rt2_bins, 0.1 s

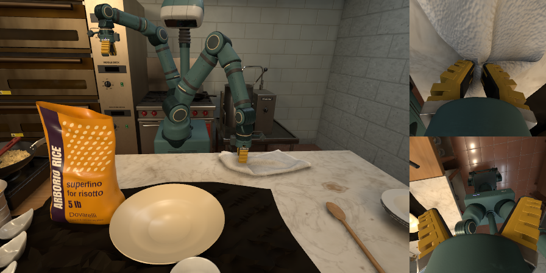R 390 48 448, 0 0 -100, 0 -100 0, 87. L -238 413 35, 0 0 -100, 9 100 0, 11. Camera 5 1302 490, -8 -93 -36, -100 8 2

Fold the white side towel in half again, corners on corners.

0 128 128 128 128 128 128 1 128 128 127 128 128 128 107
